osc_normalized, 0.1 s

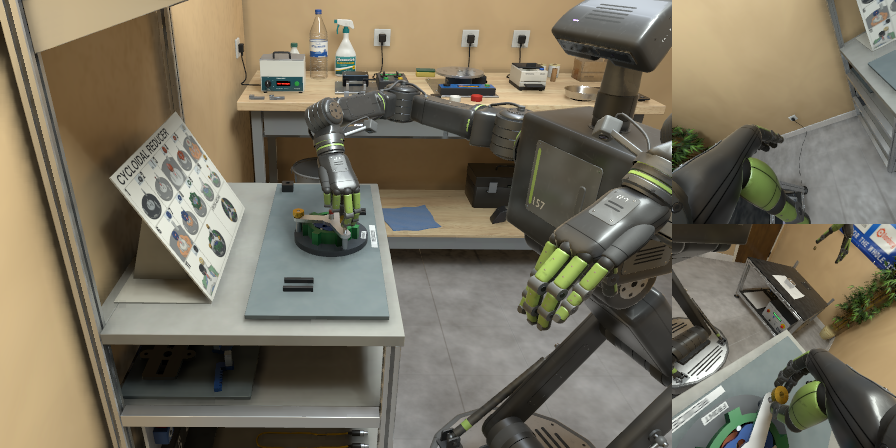R 416 -257 106, -1 -1 -100, 2 100 -1, 18, tips 16 28 124, 24 61 126, 6 61 126, -10 43 56, -22 42 51. L 351 306 261, -1 0 -100, -100 -1 1, 96, tips 15 12 123, 21 -106 124, 4 -106 125, -13 -107 122, -28 -104 102. Base. Camera 781 691 618, -30 -83 -46, -94 34 1

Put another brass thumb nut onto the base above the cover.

[0.000, 0.000, -0.006, 0.000, 0.000, 0.000, 0.94, 0.000, 0.000, 0.000, 0.000, 0.000, 0.000, 0.000, 0.000, 0.000, 0.000, 0.000, 0.000, 0.000, 0.000, 0.000, 0.000, 0.000, 0.000, 0.000, 0.000, 0.000, -1.00, 0.000, 0.000, 0.000, 0.000, 0.000, 0.000, 0.000, 0.000, 0.000, 0.000, 0.000, 0.000, 0.000, 0.000, 0.000, 0.000, 0.000, 0.000]
